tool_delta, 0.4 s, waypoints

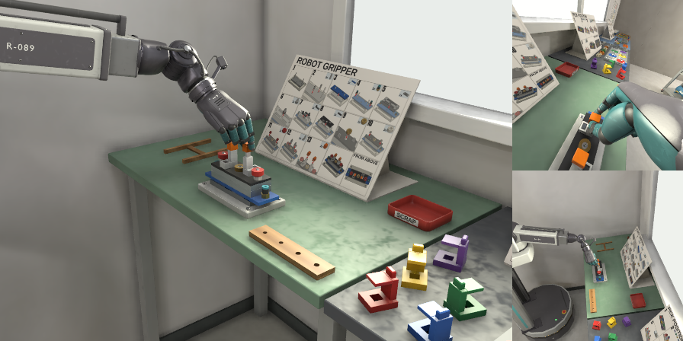R -21 388 1106, 33 91 24, 61 -1 -79, 0, tips 15 38 121, 16 63 122, 7 33 70, -8 28 64, -17 31 57. Base. Camera 529, 0 38 93, 100 0 0

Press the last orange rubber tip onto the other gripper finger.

R500500502t502515493i502484495m500500500r500500499l500500501 B500500500
